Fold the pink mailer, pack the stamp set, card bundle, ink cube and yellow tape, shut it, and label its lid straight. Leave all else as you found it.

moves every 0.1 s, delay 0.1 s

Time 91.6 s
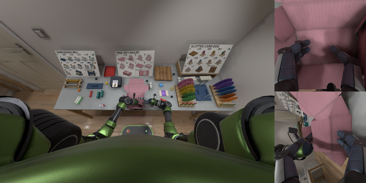C564 R513713329419548535551586499087t500448645i512552646m488552646e554653239 L492731330500593536599506484053t500535645i512466646m488465647e441653238 E500564

R517500501500500497500t500505500i500495500
R523497502500500494500i500494500m500497500 Lm500498502
R525491502500499490500t500505500i500494501m500497500
R520481502499498487500t500505500i500494501m500497500
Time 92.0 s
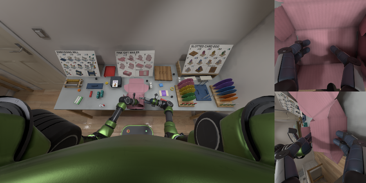C564 R517713329421550535553585499076t500452645i512548646m488543647e554653239 L492731330501593536599505484053t500536645i512466646m488465646e442653238 E500564

R515472501498497484500t500505500i500495500m500500499
R508469500497497474500t500505500i500495500m500501500 Lt500503501
R503470501496497464500t500505500i500495500
R500476501496498461500t500505500i500495500
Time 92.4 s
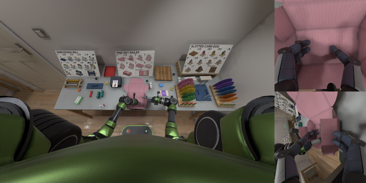C564 R523706329430564532568574499067t500457645i512541647m488542646e552652234 L492731330500593536599506484053t500536646i512466646m488465647e442653238 E500564

R500481502497499465500t500505500i500495500
R501489502499500477500t500502500i500499500m500498500
R501494501t500505500i500497500m500494500
Rt500502500m500495500 Lm500498501
